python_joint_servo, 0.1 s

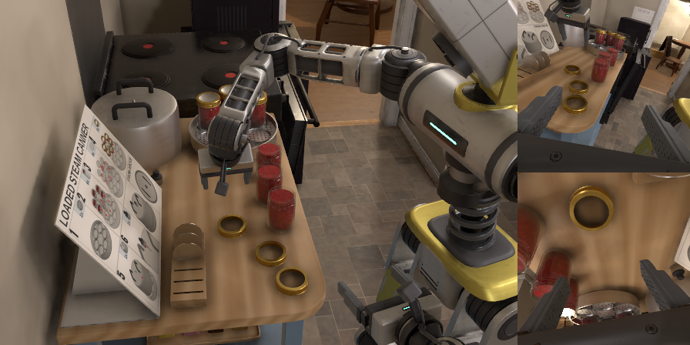R joints 85 52 -95 104 -105 107 -27, 411 -320 131, -13 -43 -89, 98 -21 -4, 83. L joints 40 77 -73 125 -20 39 -108, 292 103 178, 0 -98 -17, -100 0 0, 94. Torso joints 485. Base. Camera 721 654 891, -30 -75 -59, -93 37 1
right.servo_j([1.485, 0.904, -1.664, 1.813, -1.830, 1.867, -0.469])
right.gripper.move(0.083)
left.servo_j([0.702, 1.342, -1.270, 2.186, -0.347, 0.673, -1.883])
left.gripper.move(0.094)
torso.move(0.485)
base.move(0.000, 0.000, 0.000)

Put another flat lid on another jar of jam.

right.servo_j([1.575, 0.636, -1.823, 1.565, -1.751, 1.817, -0.414])
left.servo_j([0.703, 1.343, -1.270, 2.186, -0.346, 0.674, -1.884])
